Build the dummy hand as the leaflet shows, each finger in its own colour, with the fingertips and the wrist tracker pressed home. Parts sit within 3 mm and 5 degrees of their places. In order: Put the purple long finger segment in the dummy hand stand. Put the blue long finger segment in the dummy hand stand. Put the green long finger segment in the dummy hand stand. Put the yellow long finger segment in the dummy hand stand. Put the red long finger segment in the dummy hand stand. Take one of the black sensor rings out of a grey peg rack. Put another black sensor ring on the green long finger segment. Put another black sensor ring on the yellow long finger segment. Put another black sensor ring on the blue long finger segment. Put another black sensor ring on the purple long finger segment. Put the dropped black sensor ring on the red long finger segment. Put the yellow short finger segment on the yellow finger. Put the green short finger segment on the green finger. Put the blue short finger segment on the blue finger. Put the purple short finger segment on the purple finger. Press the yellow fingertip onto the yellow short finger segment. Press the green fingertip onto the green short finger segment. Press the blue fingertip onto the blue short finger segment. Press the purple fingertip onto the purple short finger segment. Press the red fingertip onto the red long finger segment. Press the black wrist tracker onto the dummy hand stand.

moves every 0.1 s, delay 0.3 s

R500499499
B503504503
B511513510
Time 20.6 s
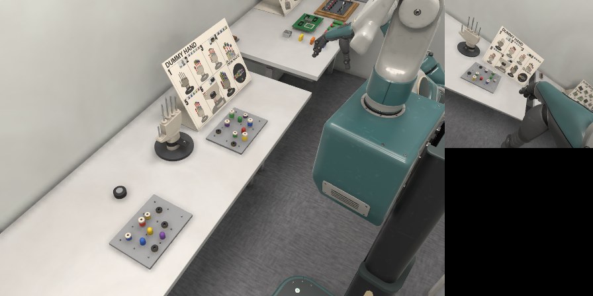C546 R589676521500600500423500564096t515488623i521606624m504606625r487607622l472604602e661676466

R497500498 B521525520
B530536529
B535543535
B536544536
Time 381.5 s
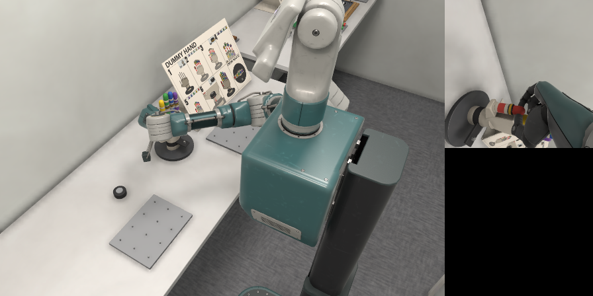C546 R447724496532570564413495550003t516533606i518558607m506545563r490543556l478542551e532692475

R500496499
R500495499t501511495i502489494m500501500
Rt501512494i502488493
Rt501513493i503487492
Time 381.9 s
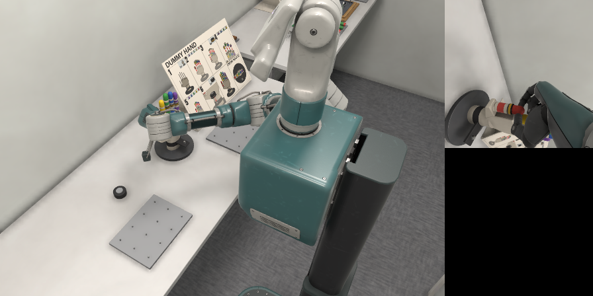C546 R447724496533569564413495550002t517534606i518558608m506545563r490543556l478542551e532692475

hold
hold
Rt501510495i502490494
Rt500503498i501496498
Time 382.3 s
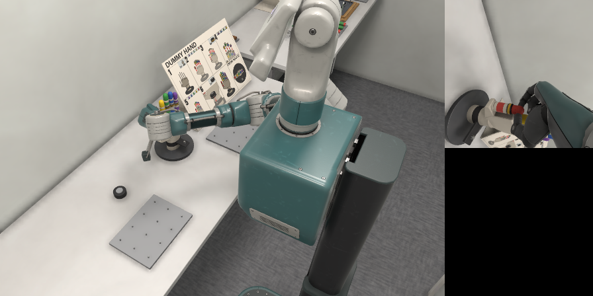C546 R447723496533569564413495550002t517534606i518558608m506545563r490543556l478542551e532692476

Rt500499500i500501500
Rt500498500i500501500
Rt499498500i499502499
Rt499498500
Rt499495500i499507499m500499502r500499502l500499501
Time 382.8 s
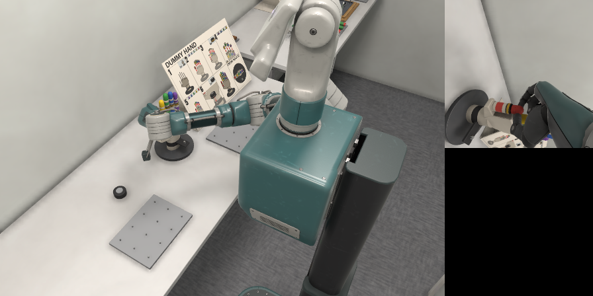C546 R447723496533569564413495550004t518533607i518559608m506545563r490543556l478542551e532691476

Rt499490501i499510500m500499505r500497503
Rt500493501i499508500m500500506r500498506l501498505
Rt500498499m500500506r500499504l501499503
Rt500501499m500500506r500500503l501499506
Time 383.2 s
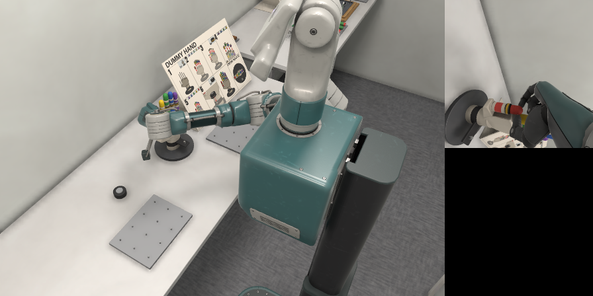C546 R447722496533569564413495550011t517528607i518563607m506545564r490542557l477541551e531691476

Rm500499505r500500502
Rr500500502l501499504
Rr500500502l500500502
Rm500500501r500500502
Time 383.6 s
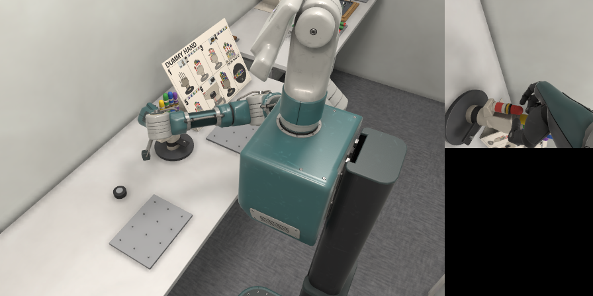C546 R447723496533569564413495550018t517524606i517569608m506544571r490540561l478540555e531691476

Rt500503500i500497500r500500503l500500501
R500501498t501505500i501495500r500500502
R500502497
R500501497i500495500
Rt500502500i500495500
hold
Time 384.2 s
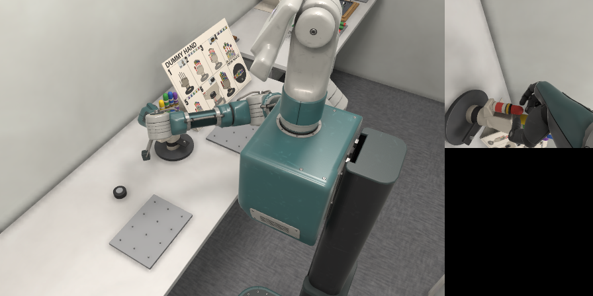C546 R447723496533569564413495550014t517526606i517567608m506544574r490540566l478539560e531691476

Rt500502500i501495500
Rt500503500i500500499
Rt500503500i500501500
Rt500500499i500498499
